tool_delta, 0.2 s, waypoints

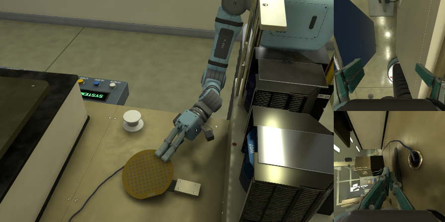R -15 673 533, -64 26 -72, 17 96 20, 0. L 546 701 430, 0 100 0, -98 0 20, 120. Camera 724, -1 68 73, 100 1 0

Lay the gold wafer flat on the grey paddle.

R503508502500500500500 L500500500
